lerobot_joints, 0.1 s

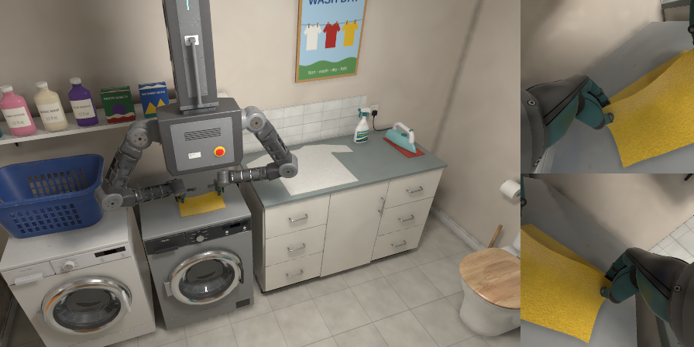R joints -6 37 -65 115 -34 -66 80, 280 -94 908, 11 -1 -99, 99 3 11, 4, tips 17 38 123, 20 57 125, 4 58 125, -13 53 122. L joints -10 40 -62 117 -35 -66 83, 272 120 907, 10 1 -100, -99 -3 -10, 4, tips 16 -40 122, 21 -60 125, 4 -59 124, -13 -57 122. Torso joints 754. Base. Camera -1378 140 2166, 79 -23 -56, -29 -96 -1
{"right_j1.pos": -5.8, "right_j2.pos": 37.1, "right_j3.pos": -64.9, "right_j4.pos": 114.6, "right_j5.pos": -34.1, "right_j6.pos": -65.8, "right_j7.pos": 80.0, "right_grip.pos": 4, "right_thumb_x.pos": 16.6, "right_thumb_y.pos": 38.4, "right_thumb_z.pos": 122.8, "right_index_x.pos": 20.4, "right_index_y.pos": 57.3, "right_index_z.pos": 125.2, "right_middle_x.pos": 3.8, "right_middle_y.pos": 57.7, "right_middle_z.pos": 125.1, "right_ring_x.pos": -12.6, "right_ring_y.pos": 53.1, "right_ring_z.pos": 121.9, "left_j1.pos": -9.6, "left_j2.pos": 39.8, "left_j3.pos": -61.8, "left_j4.pos": 116.5, "left_j5.pos": -34.7, "left_j6.pos": -65.6, "left_j7.pos": 83.0, "left_grip.pos": 5, "left_thumb_x.pos": 16.0, "left_thumb_y.pos": -40.0, "left_thumb_z.pos": 122.3, "left_index_x.pos": 20.7, "left_index_y.pos": -59.7, "left_index_z.pos": 124.6, "left_middle_x.pos": 4.1, "left_middle_y.pos": -59.1, "left_middle_z.pos": 124.2, "left_ring_x.pos": -12.7, "left_ring_y.pos": -57.3, "left_ring_z.pos": 122.1, "t1.pos": 754.0, "forward.pos": 0.0, "left.pos": 0.0, "turn_left.pos": 0.0}

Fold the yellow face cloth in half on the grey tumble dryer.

{"right_j1.pos": -5.7, "right_j2.pos": 37.2, "right_j3.pos": -64.8, "right_j4.pos": 114.7, "right_j5.pos": -33.9, "right_j6.pos": -65.8, "right_j7.pos": 79.9, "right_grip.pos": 0, "right_thumb_x.pos": 16.8, "right_thumb_y.pos": 47.6, "right_thumb_z.pos": 119.7, "right_index_x.pos": 20.0, "right_index_y.pos": 49.3, "right_index_z.pos": 122.3, "right_middle_x.pos": 4.1, "right_middle_y.pos": 54.7, "right_middle_z.pos": 123.7, "right_ring_x.pos": -12.6, "right_ring_y.pos": 52.1, "right_ring_z.pos": 121.9, "left_j1.pos": -9.5, "left_j2.pos": 39.8, "left_j3.pos": -61.8, "left_j4.pos": 116.6, "left_j5.pos": -34.6, "left_j6.pos": -65.7, "left_j7.pos": 82.8, "left_grip.pos": 0, "left_thumb_x.pos": 16.0, "left_thumb_y.pos": -46.0, "left_thumb_z.pos": 119.7, "left_index_x.pos": 20.4, "left_index_y.pos": -54.2, "left_index_z.pos": 122.9, "left_middle_x.pos": 4.1, "left_middle_y.pos": -56.1, "left_middle_z.pos": 123.2, "left_ring_x.pos": -12.6, "left_ring_y.pos": -56.6, "left_ring_z.pos": 121.6, "t1.pos": 754.1, "forward.pos": 0.0, "left.pos": -0.2, "turn_left.pos": 0.0}
